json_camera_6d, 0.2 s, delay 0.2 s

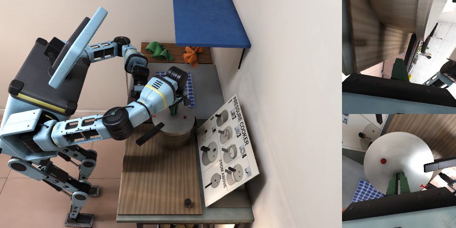R 14 -7 1270, -5 70 71, -68 49 -54, 8. L -155 -8 1346, 0 97 -25, 5 -25 -97, 0. Base. Camera 1954, 5 -70 -71
{"right": {"position": [0.014, -0.007, 1.270], "rotation": [0.728, 0.516, -0.451, -0.683, 0.494, -0.537], "gripper": 0.008}, "left": {"position": [-0.155, -0.008, 1.346], "rotation": [0.999, 0.014, 0.052, 0.054, -0.246, -0.968], "gripper": 0.000}, "base": [0.000, 0.000, 0.000]}

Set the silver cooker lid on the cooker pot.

{"right": {"position": [0.014, -0.006, 1.271], "rotation": [0.728, 0.517, -0.451, -0.684, 0.495, -0.537], "gripper": 0.026}, "left": {"position": [-0.155, -0.008, 1.346], "rotation": [0.999, 0.014, 0.052, 0.054, -0.246, -0.968], "gripper": 0.000}, "base": [0.000, 0.000, 0.000]}
